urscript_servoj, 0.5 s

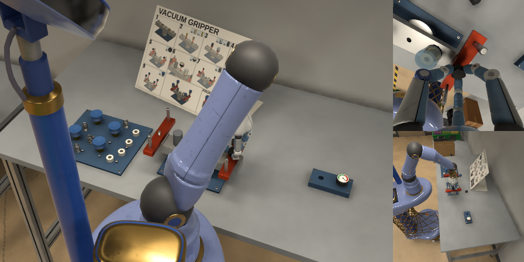R joints -116 -28 -128 123 -33 44 116, 412 -123 133, 0 0 -100, -27 -96 0, 22, tips 0 -19 146, 16 10 146, -16 9 146. Torso joints 570. Base. Camera -602 -137 1145, 73 9 -68, 13 -99 1
servoj([-2.0303, -0.4925, -2.2272, 2.1458, -0.5676, 0.7633, 2.0188])
rq_move(216)
set_thumb([0.000, -0.019, 0.146])
set_index([0.016, 0.010, 0.146])
set_middle([-0.016, 0.009, 0.146])
set_torso([0.570])
set_base([0.000, 0.000, 0.0000])

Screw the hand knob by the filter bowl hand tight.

servoj([-2.0289, -0.4922, -2.2257, 2.1481, -0.5686, 0.7634, 2.0136])
rq_move(198)
set_thumb([0.000, -0.024, 0.147])
set_index([0.020, 0.012, 0.147])
set_middle([-0.020, 0.011, 0.146])
